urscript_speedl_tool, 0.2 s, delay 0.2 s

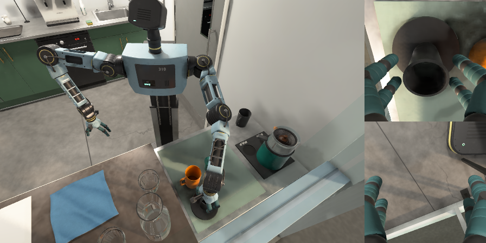R -546 941 729, 0 100 0, 100 0 -1, 112, tips 19 -66 131, 19 66 131, -19 66 131, -19 -66 131. L 124 881 281, 0 100 0, -45 0 89, 72, tips 19 44 131, 19 -44 131, -19 -44 131, -19 44 131. Base. Camera 965, 1 75 66, 100 -1 0

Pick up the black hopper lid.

speedl(in_tool([0.000, 0.000, 0.000, 0.00, 0.00, 0.00]), a=5) # right
rq_move(0) # right
set_thumb([0.000, 0.000, 0.000]) # right
set_index([0.000, 0.000, 0.000]) # right
set_middle([0.000, 0.000, 0.000]) # right
set_ring([0.000, 0.000, 0.000]) # right
speedl(in_tool([0.000, 0.000, 0.000, 0.00, 0.00, 0.00]), a=5) # left
rq_move(148) # left
set_thumb([0.000, -0.035, 0.000]) # left
set_index([0.000, 0.030, 0.000]) # left
set_middle([0.000, 0.030, 0.000]) # left
set_ring([0.000, -0.030, 0.000]) # left
set_base([0.000, 0.000, 0.00])
